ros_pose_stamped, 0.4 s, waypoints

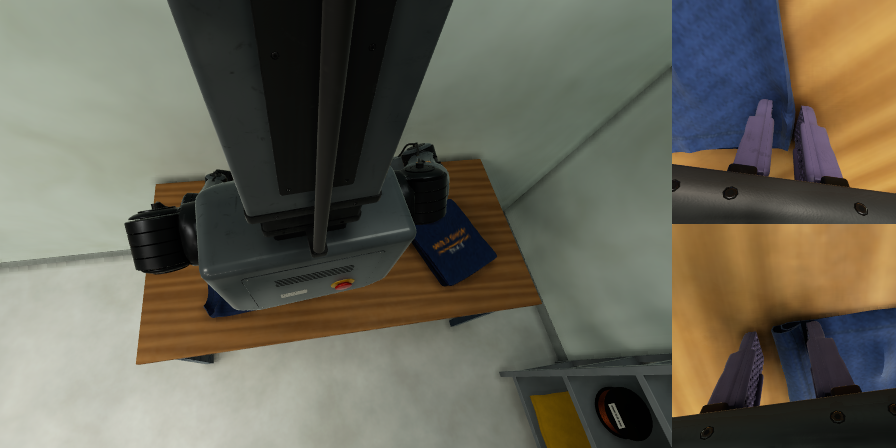R 391 -272 18, 0 0 -100, -100 -1 0, 39. L 515 218 14, 0 0 -100, 78 63 0, 22. Base. Camera -240 43 1271, 41 -17 -89, -24 -97 8
right_pose: {position: {x: 0.3909, y: -0.2722, z: 0.0182}, orientation: {x: -0.712, y: 0.703, z: 0.001, w: 0.001}}
right_gripper: {position: 0.0393}
left_pose: {position: {x: 0.5154, y: 0.2182, z: 0.0145}, orientation: {x: -0.433, y: -0.902, z: 0.002, w: 0.001}}
left_gripper: {position: 0.0218}
base: {forward: 0.0000, left: 0.0000, turn_left: 0.000}

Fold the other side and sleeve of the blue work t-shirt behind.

right_pose: {position: {x: 0.3907, y: -0.2723, z: 0.0179}, orientation: {x: -0.711, y: 0.703, z: 0.001, w: 0.001}}
right_gripper: {position: 0.0303}
left_pose: {position: {x: 0.5147, y: 0.2186, z: 0.0135}, orientation: {x: -0.433, y: -0.902, z: 0.002, w: 0.001}}
left_gripper: {position: 0.0159}
base: {forward: 0.0000, left: 0.0002, turn_left: 0.000}
